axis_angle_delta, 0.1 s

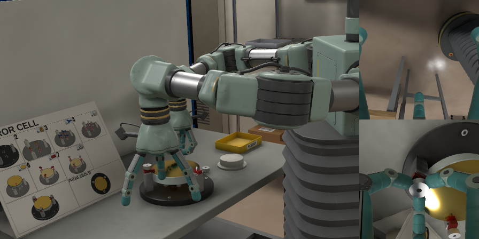R 490 -275 90, 0 0 -100, 21 98 0, 21, tips 0 -19 132, 16 9 132, -16 9 132. L 535 284 213, 0 0 -100, 0 -100 0, 142, tips 0 82 147, 71 -41 147, -71 -41 147. Base. Camera 491 1294 647, 0 -96 -27, -100 2 -6

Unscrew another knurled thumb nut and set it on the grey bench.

right position: 0.0 -0.1 0.1; rotation: 0.00 0.00 1.00 22.7; gripper: 0.6; thumb: 0.0 0.3 -0.2; index: -0.7 -0.3 -0.4; middle: 0.5 -0.3 -0.3
left position: 0.0 0.0 0.0
base: 0.0 0.0 0.0
